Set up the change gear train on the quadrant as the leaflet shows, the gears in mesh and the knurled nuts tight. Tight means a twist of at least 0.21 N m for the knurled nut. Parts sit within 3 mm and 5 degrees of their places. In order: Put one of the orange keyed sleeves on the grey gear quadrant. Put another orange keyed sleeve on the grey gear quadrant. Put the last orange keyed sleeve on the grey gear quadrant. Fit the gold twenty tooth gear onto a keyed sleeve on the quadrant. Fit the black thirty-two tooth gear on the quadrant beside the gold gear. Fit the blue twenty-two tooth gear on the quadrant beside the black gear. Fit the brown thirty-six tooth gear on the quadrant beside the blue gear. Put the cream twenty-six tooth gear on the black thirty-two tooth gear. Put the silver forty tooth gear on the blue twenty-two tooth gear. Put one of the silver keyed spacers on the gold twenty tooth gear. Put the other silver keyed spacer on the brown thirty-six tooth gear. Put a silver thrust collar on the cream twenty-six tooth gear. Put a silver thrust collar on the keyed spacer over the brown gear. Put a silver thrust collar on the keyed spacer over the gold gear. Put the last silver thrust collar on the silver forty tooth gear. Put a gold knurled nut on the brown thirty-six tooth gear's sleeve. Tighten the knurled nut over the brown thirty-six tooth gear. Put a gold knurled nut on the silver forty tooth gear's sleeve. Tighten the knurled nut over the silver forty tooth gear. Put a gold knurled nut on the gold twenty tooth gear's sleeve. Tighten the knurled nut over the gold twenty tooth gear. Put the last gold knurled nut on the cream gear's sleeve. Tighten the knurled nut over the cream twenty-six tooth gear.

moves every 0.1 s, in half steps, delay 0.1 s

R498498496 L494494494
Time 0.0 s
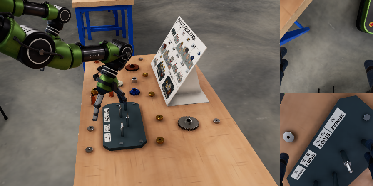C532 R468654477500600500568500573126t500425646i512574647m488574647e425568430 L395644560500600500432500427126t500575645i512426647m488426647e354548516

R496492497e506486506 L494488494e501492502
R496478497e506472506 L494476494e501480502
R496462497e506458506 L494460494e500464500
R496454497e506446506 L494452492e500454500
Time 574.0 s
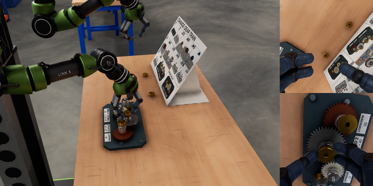C532 R486649465500600500406500467026t500477645i512521647m488520647e396583414 L494607544499600500579500561038t500528630i512473630m488473631e402587540

R497500499t500499500i500495500m500494500
R497500499500504500500i500494500m500499500
R497500499500530500500t500505499i500498499m500497499
R500500500500560500500t500510497i500496498m500494497
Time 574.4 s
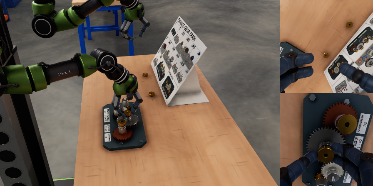C532 R486649465500600500405500467022t500477646i512516647m488516648e396583414 L494607544500600500579500561038t500528630i512473630m488473631e402587540

R500500500500586500500t500512497i500495498m500492497
R500498500499598498500t500512496i500495498
R499498498499604498500
R497498499499606498500t500512496i500494498m500492497
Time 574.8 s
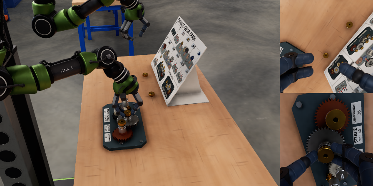C532 R486649465499600500400499504019t500479645i512515646m488515647e400584413 L494607544499600500579500561038t500528630i512473630m488473631e402587540

R498498501499606498500t500509497i500495498m500493497
R498498501499606498500
R497498499499606498500t500510497m500492497
R497498499497606499500t500509497
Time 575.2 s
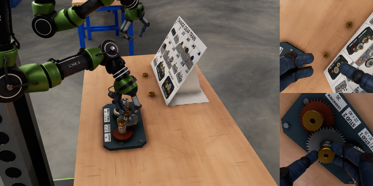C532 R486649465500600500419500558019t500479645i512515646m488515647e407586417 L494607544499600500579500561038t500528630i512473630m488473631e401587540

R497498499498606501500
R499498498498602501500
R498498496498576501500
R498498496498544501500
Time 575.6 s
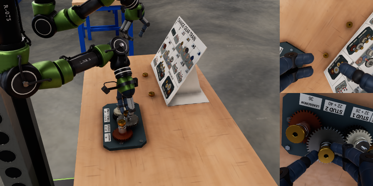C532 R486649465501600500463500593019t500479645i512515646m488516647e415587424 L494607544499600500579500561038t500528630i512473630m488473631e401587540

hold
hold
R496498497500502500500t500510497i500493498m500491497
Rt500511496i500492497m500490496
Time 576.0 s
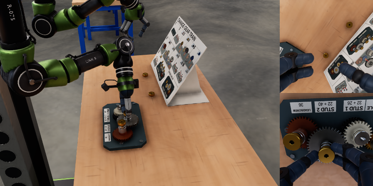C532 R486649465500600499482501598019t500480645i512516646m488516647e417588426 L494607544499600500579500561038t500528630i512473630m488473631e401587540

Rt500512496i500491497m500488496
Rt500510497i500493498m500491497
R497498499t500504499i500497499m500496499
Rt500499500i500501500m500501500
Rt500498500i500502500m500502500
Rt500497500i500503500m500503500
Rt500496500i500504500m500504500
Rt500496500i500506500m500507499
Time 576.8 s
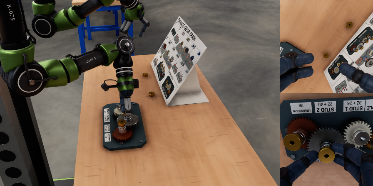C532 R486649465500600499482501598024t500478645i512518646m488519647e417588426 L494607544500600500579500561038t500528630i512473630m488473631e401587540

Rt500498500
Rm500503500
Ri500502500
R497500499500496500500
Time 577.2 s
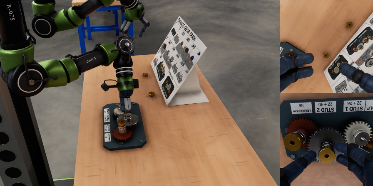C532 R486649465500600499482501598033t500474645i512524647m488525646e417588426 L494607544499600500579500561038t500528630i512473630m488473631e401587540

R497500499500466500500
R497500499500428500500
R500500500500398500500
R498498501500382500500
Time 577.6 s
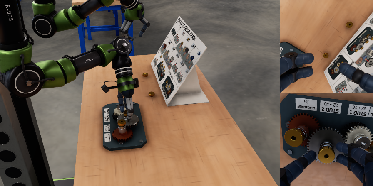C532 R486649465500600500461500592033t500474645i512524647m488525647e416587425 L494607544499600500579500561038t500528630i512473630m488473631e401587540

R497498499502376499500
R497498499501374497500
R497498499501374497500
R499498498501374497500
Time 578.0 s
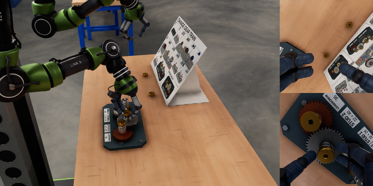C532 R486649465499600500412499548033t500474645i512525647m488524647e408586417 L494607544499600500579500561038t500528630i512473630m488473631e401587540

R497498499501376497500
R497498499503382496500
R500498500503408496500
R503496501503444496500
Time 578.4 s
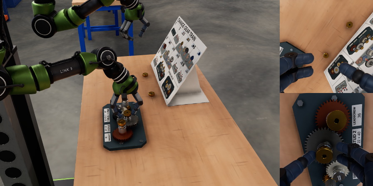C532 R485649465499600499401499484033t500474645i512525647m488524647e399584413 L494607544499600500579500561038t500528630i512473630m488473631e402587540

hold
R500498500
hold
hold
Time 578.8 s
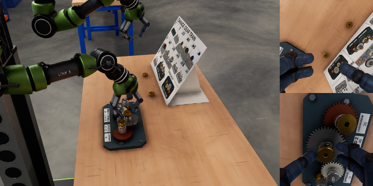C532 R486649465500600500406500467033t500474645i512525647m488524647e396583414 L494607544499600500579500561038t500528630i512473630m488473631e402587540

Ri500498500m500498500
Rt500504500i500495500m500495500
Rm500495500
Rt500504500i500495500m500495500
Rt500501500i500495500m500495500
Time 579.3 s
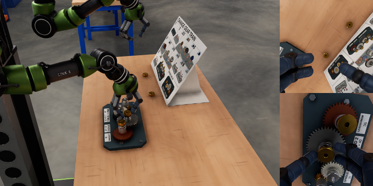C532 R486649465500600500406500467026t500477645i512520647m488520647e396583414 L494607544499600500579500561038t500528630i512473630m488473631e402587540

Rt500499500i500495500m500495500
Ri500495500m500495500
Ri500499500m500494500
Rt500504499i500497499m500497499
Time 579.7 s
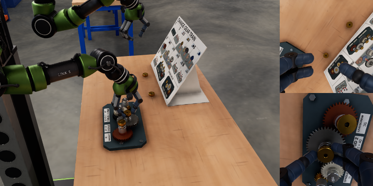C532 R486649465500600500406500467023t500476645i512516647m488516647e396583414 L494607544499600500579500561038t500528630i512473630m488473631e402587540

Rt500509497i500494497m500494497
Rt500514496i500491497m500491496
R500500500500522500500i500491497m500491496
R498500501500554500500m500491496
R497500499500582500500i500490496m500490496
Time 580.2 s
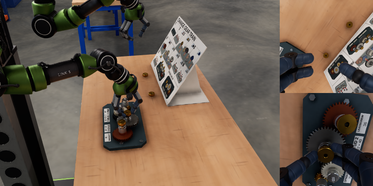C532 R486649465500600500405500469019t500479645i512515646m488515646e396583414 L494607544499600500579500561038t500528630i512473630m488473631e402587540

R497498499499598498500t500511497i500491497m500491497
R499498498499604498500
R499498498499606498500t500512496
R499500498499606498500
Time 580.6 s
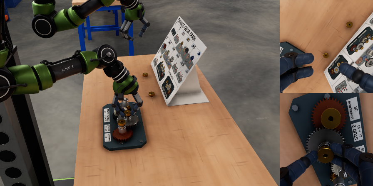C532 R486649465500600500401500516019t500478645i512515646m488514646e401584414 L494607544499600500579500561038t500528630i512473630m488473631e402587540

R499500498499606498500
R499498498499606498500
R499498498497606499500
R499498498498606501500
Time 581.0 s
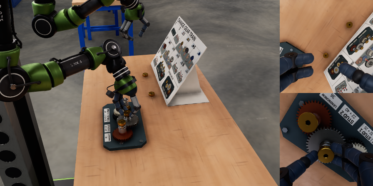C532 R486649465500600500426500567019t500479645i512515646m488515646e409586418 L494607544499600500579500561038t500528630i512473630m488473631e401587540

R499498498498604501500
R499498498498582501500
R497498499498550501500t500510497
Rt500507498i500493498m500493498
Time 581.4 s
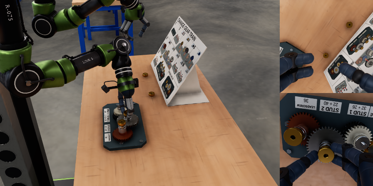C532 R486649465500600500472500596019t500479645i512515646m488515647e416587425 L494607544499600500579500561038t500528630i512473630m488473631e401587540

hold
R496498497500504500500
Rt500509497i500492497m500492497
Rt500510497i500491497m500491497
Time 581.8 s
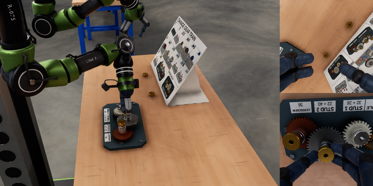C532 R486649465500600499482501598019t500479645i512515647m488515647e417588426 L494607544499600500579500561038t500528630i512473630m488473631e401587540

hold
Rt500504499i500496499m500496499
Rt500499500i500501500m500501500
Rt500498500i500502500m500502500
Rt500497500i500503500m500503500
Rt500496500i500504500m500504500
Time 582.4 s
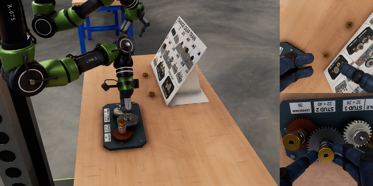C532 R486649465500600499483501599022t500477645i512517647m488517647e417588426 L494607544499600500579500561038t500528630i512473630m488473631e401587540

Rt500496500i500507500m500508500
Rt500499500m500508499
Rm500505499
Rm500501500
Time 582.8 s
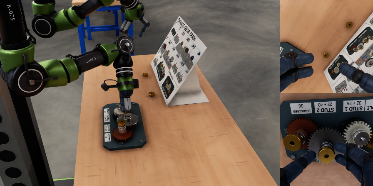C532 R486649465500600499483501598032t500474645i512523647m488523647e417588426 L494607544499600500579500561038t500528630i512473630m488473631e401587540

R500500500500498500500
R500500500500472500500
R500500500500434500500
R497500499500402500500
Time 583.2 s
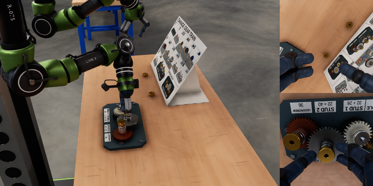C532 R486649465500600499480501598033t500474645i512525647m488525647e417588426 L494607544499600500579500561038t500528630i512473630m488473631e401587540

R497500499500384500500
R497498499501376497500
R498498496501374497500
R496498497501374497500
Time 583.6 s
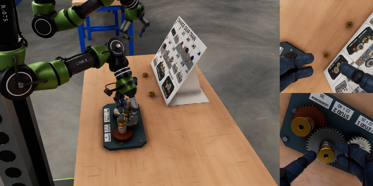C532 R486649465499600500430500572033t500474645i512525647m488525647e410587420 L494607544499600500579500561038t500528630i512473630m488473631e401587540

R497498499501374497500
R498498501502376499500
R500498500502380499500
R501498502503402496500
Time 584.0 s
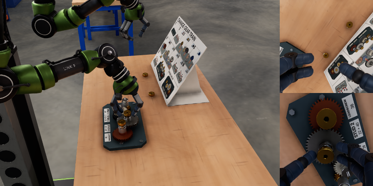C532 R486649465499600499401499511033t500474645i512525647m488525647e401584414 L494607544499600500579500561038t500528630i512473630m488473631e402587540

R503496501504438495500
R503496501503468496500
R500498500501488497500
hold
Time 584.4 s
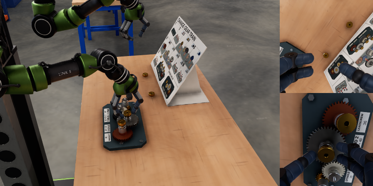C532 R486649465500600500405500469033t500475645i512525647m488525647e396583414 L494607544500600500579500561038t500528630i512473630m488473631e402587540

R497500499
hold
Rt500504501i500494500m500494500
hold
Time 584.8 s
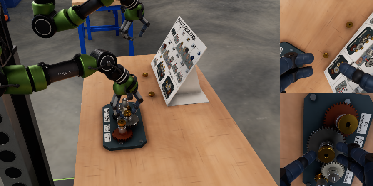C532 R486649465501600500406501467033t500475645i512525647m488524647e396583414 L494607544499600500579500561038t500528630i512473630m488473631e402587540

Rt500504501m500494500
Rt500506500i500494500m500494500
Rt500502500i500494500m500494500
Rt500501499m500494499
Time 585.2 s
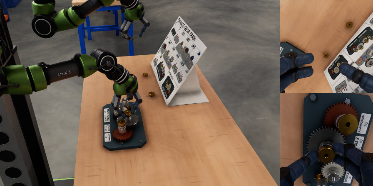C532 R486649465501600500406501467022t500479646i512518647m488518647e396583414 L494607544499600500579500561038t500528630i512473630m488473631e402587540

R497500499500518500500t500506498i500497499m500497499
R497500499500548500500t500511496i500494497m500494497
R498500501500576500500t500516494i500491496m500491496
R498500501500594500500t500516494
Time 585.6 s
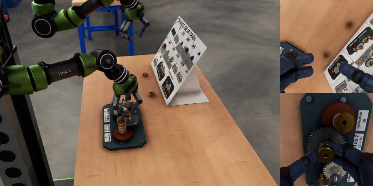C532 R486649465500600500402500480020t500479646i512516647m488516647e397583414 L494607544500600500579500561038t500528630i512473630m488473631e402587540

R497500499499602498500
R497498499499606498500
R497498499499608498500
R497498499499608498500
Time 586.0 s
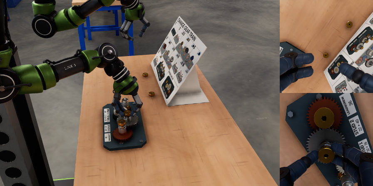C532 R486649465500600500406500533019t500480645i512516646m488515646e403585414 L494607544499600500579500561038t500528630i512473630m488473631e401587540

R497498499499606498500
R497498499498606501500
R497500499498606501500
R497498499498606501500
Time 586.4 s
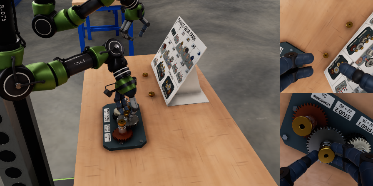C532 R486649465501600500439500580019t500480645i512516646m488515646e410587420 L494607544499600500579500561038t500528630i512473630m488473631e401587540

R497498499498588501500
R497498499498558501500
hold
hold
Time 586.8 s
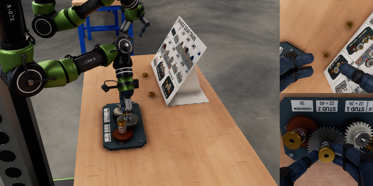C532 R486649465500600500480500598019t500480645i512516646m488516646e417588426 L494607544499600500579500561038t500528630i512473630m488473631e401587540

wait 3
Rt500507498i500495498m500495498
Rt500499500i500499500m500499500
Rt500498500i500501500m500501500
Rt500497500i500503500m500503500
Rt500497500i500504500m500504500
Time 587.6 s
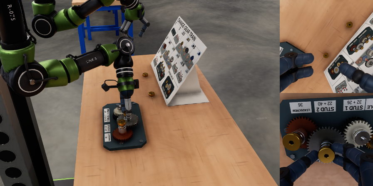C532 R486649465500600499483501598021t500478646i512517647m488517647e417588426 L494607544499600500579500561038t500528630i512473630m488473631e401587540

Rt500495500i500507500m500507500
Rt500497500i500505500m500506500
Rt500499500m500504500
hold
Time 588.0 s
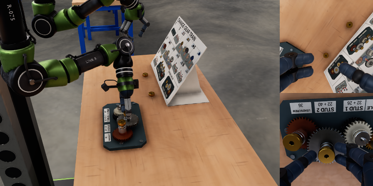C532 R486649465500600499482501598032t500474646i512523647m488523647e417588426 L494607544500600500579500561038t500528630i512473630m488473631e401587540

hold
R498498501500480500500
R496500502500442500500
R496500500500408500500
R495500498500386500500
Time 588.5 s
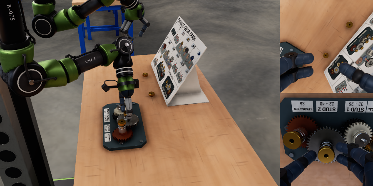C532 R486649465500600499473501596033t500474646i512524647m488524647e416588425 L494607544499600500579500561038t500528630i512473630m488473631e401587540

R496498497502378499500
R496498497501374497500
R499498498501374497500
R499498498501374497500
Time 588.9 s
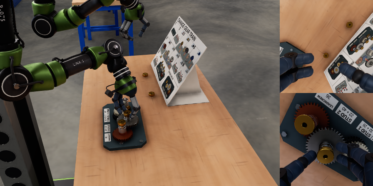C532 R486650465499600500421499561033t500474646i512524647m488524647e408586418 L494607544499600500579500561038t500528630i512473630m488473631e401587540

R500498500501376497500
R498498501502378499500
R500496500503396496500
R502496499503430496500
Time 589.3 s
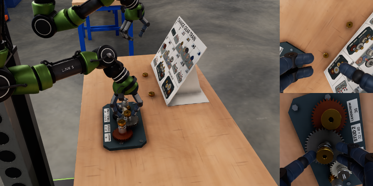C532 R485650465498600499400498497033t500474646i512524647m488524647e400584413 L494607544499600500579500561038t500528630i512473630m488473631e402587540

hold
hold
hold
R498498501502498499500
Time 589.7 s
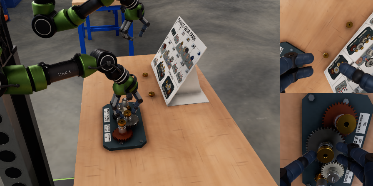C532 R486649465500600500405500468033t500474646i512524647m488524647e396583414 L494607544500600500579500561038t500528630i512473630m488473631e402587540

hold
hold
hold
Rt500505500i500495500m500495500
